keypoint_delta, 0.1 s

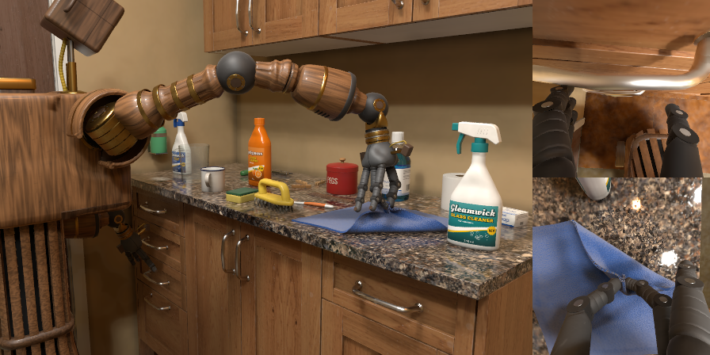R 297 247 1104, 15 97 -19, -78 0 -62, 2, tips 0 -9 145, 23 86 142, 0 11 147, -23 86 142. L -478 633 1732, 37 88 31, 64 0 -77, 126, tips 0 76 145, 23 -74 147, 0 -74 147, -23 -74 147. Camera 1227, 0 17 99, 100 0 0

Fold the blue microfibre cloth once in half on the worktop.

R478493534497501497504501503t500513494i500502498m500480491r500502498 L500500500
